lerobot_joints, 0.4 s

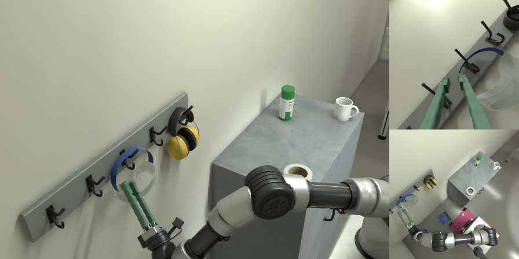R joints -46 66 -1 73 53 -100 8, 689 377 379, 79 -30 53, 10 -79 -61, 20. Torso joints 330. Camera 4 1007 1212, 47 -67 -58, -83 -56 -3
{"j1.pos": -46.3, "j2.pos": 65.7, "j3.pos": -0.8, "j4.pos": 72.7, "j5.pos": 52.6, "j6.pos": -100.3, "j7.pos": 7.7, "grip.pos": 21, "t1.pos": 329.8}

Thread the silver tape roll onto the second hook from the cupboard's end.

{"j1.pos": -50.3, "j2.pos": 55.9, "j3.pos": -1.0, "j4.pos": 95.4, "j5.pos": 63.9, "j6.pos": -103.9, "j7.pos": 15.9, "grip.pos": 29, "t1.pos": 329.8}
